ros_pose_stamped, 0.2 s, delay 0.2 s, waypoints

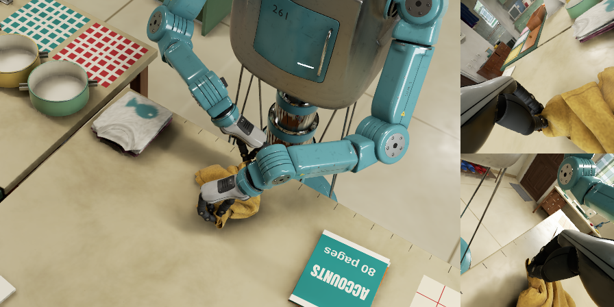R 342 35 861, 0 4 -100, -18 98 4, 0, tips 13 45 124, 21 46 123, 3 55 126. L 522 58 861, 2 -2 -100, -60 80 -3, 0, tips 14 -37 125, 22 -49 125, 4 -49 125. Base. Camera 1328 477 2166, -57 -29 -77, -54 84 9
right_pose: {position: {x: 0.3420, y: 0.0347, z: 0.8609}, orientation: {x: -0.092, y: 0.996, z: 0.019, w: 0.001}}
right_gripper: {position: 0.0000}
right_thumb: {thumb_x: 0.0134, thumb_y: 0.0445, thumb_z: 0.1243}
right_index: {index_x: 0.0206, index_y: 0.0460, index_z: 0.1230}
right_middle: {middle_x: 0.0033, middle_y: 0.0546, middle_z: 0.1263}
left_pose: {position: {x: 0.5218, y: 0.0577, z: 0.8610}, orientation: {x: -0.316, y: 0.949, z: -0.013, w: 0.008}}
left_gripper: {position: 0.0000}
left_thumb: {thumb_x: 0.0138, thumb_y: -0.0371, thumb_z: 0.1246}
left_index: {index_x: 0.0218, index_y: -0.0487, index_z: 0.1251}
left_middle: {middle_x: 0.0036, middle_y: -0.0488, middle_z: 0.1246}
base: {forward: 0.0000, left: 0.0000, turn_left: 0.000}

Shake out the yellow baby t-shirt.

right_pose: {position: {x: 0.3445, y: 0.0125, z: 0.9209}, orientation: {x: -0.075, y: 0.996, z: 0.040, w: 0.001}}
right_thumb: {thumb_x: 0.0190, thumb_y: 0.0766, thumb_z: 0.1073}
right_index: {index_x: 0.0191, index_y: 0.0313, index_z: 0.1148}
right_middle: {middle_x: 0.0048, middle_y: 0.0415, middle_z: 0.1198}
left_pose: {position: {x: 0.5248, y: 0.0715, z: 0.9210}, orientation: {x: -0.341, y: 0.940, z: -0.032, w: 0.012}}
left_thumb: {thumb_x: 0.0187, thumb_y: -0.0716, thumb_z: 0.1087}
left_index: {index_x: 0.0180, index_y: -0.0268, index_z: 0.1142}
left_middle: {middle_x: 0.0049, middle_y: -0.0395, middle_z: 0.1193}
base: {forward: -0.0002, left: -0.0002, turn_left: 0.000}
